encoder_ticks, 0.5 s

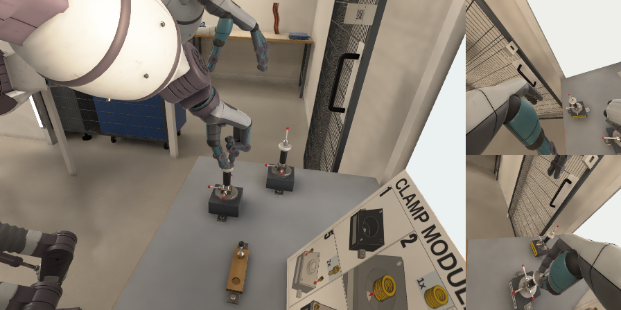R joints -2 138 36 121 81 -36 60, 714 -157 152, 0 0 -100, 95 31 0, 0, tips 18 44 153, 27 71 155, 9 55 87. L joints 120 21 -48 100 52 -115 56, 774 14 334, 0 0 -100, -100 0 0, 119, tips 21 14 152, 30 -130 154, 6 -130 154. Torso joints 285. Base. Camera 582 -694 496, 22 83 -52, 97 -24 3
2024,3617,2455,3420,2974,1633,2733,0,18,44,153,27,71,155,9,55,87,3418,2287,1499,3190,2635,741,2682,119,21,14,152,30,-130,154,6,-130,154,285,0,0,2048

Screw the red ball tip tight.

2024,3617,2455,3421,2974,1632,2733,8,21,38,153,25,77,155,9,55,87,3418,2287,1499,3191,2635,741,2682,119,21,14,152,30,-130,154,6,-130,154,285,0,0,2048
